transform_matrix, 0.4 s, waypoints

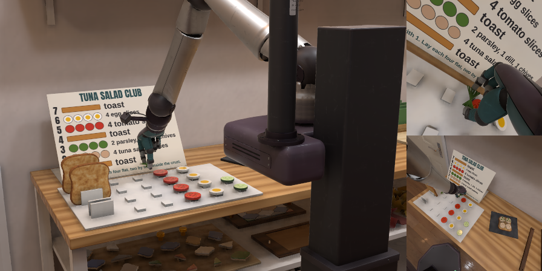R 617 180 59, 0 0 -100, 100 -3 0, 24, tips 15 20 124, 15 71 125, 7 45 63, -10 42 56, -22 42 51. Base. Camera -831 708 529, 87 -44 -24, -45 -89 -1
matrix: 0.035 0.999 0.004 0.617 0.999 -0.035 -0.003 0.180 -0.003 0.004 -1.000 0.059; gripper: 0.024; thumb: 0.015 0.020 0.124; index: 0.015 0.071 0.125; middle: 0.007 0.045 0.063; ring: -0.010 0.042 0.056; little: -0.022 0.042 0.051
base: 0.000 0.000 0.000

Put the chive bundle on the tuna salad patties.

matrix: 0.144 0.990 0.000 0.629 0.990 -0.144 0.000 0.022 0.000 0.000 -1.000 0.076; gripper: 0.009; thumb: 0.016 0.032 0.122; index: 0.016 0.060 0.123; middle: 0.007 0.044 0.063; little: -0.021 0.041 0.052
